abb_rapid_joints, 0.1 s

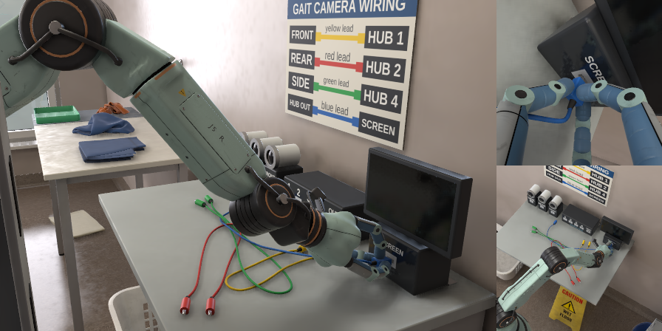R joints 27 44 90 -49 -28 97, 693 -273 50, 86 -7 -50, 18 -89 42, 10, tips 0 -15 146, 5 3 141, -12 13 146. Torso joints 287. Base. Camera 167 -791 427, 45 84 -29, 88 -47 0
MoveAbsJ [27.2,44.4,90.0,-49.3,-28.4,97.2], vmax, fine, tool0;
g_MoveTo 9.5;
Set_thumb [0.0,-15.0,146.2];
Set_index [4.8,2.7,141.2];
Set_middle [-12.5,12.8,146.4];
Set_torso [286.8];
Set_base [0.0,0.0,0.0];

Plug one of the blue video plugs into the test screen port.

MoveAbsJ [26.8,45.3,88.5,-49.6,-27.8,97.9], vmax, fine, tool0;
g_MoveTo 10.0;
Set_thumb [0.0,8.3,133.0];
Set_index [-11.9,-6.8,127.9];
Set_middle [13.7,-8.0,126.4];
Set_base [0.0,0.1,0.0];
